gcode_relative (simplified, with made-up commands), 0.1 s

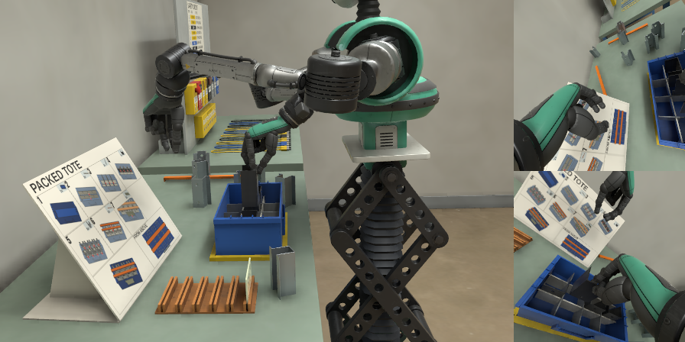R 302 194 188, 19 0 -98, 98 -6 19, 0, tips 15 40 124, 25 50 126, 6 52 125, -10 43 56, -22 42 51. L 484 265 264, 1 0 -100, -51 86 -1, 24, tips 15 -27 124, 24 -67 125, 6 -66 125, -10 -40 66, -22 -39 59. Base. Camera 215 1448 507, 7 -97 -25, -100 -6 -4

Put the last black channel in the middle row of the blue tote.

T1 G91 G1 X0.3 Y0.4 Z-15.2 A0.2 B-0.3 C-0.2 S0.0
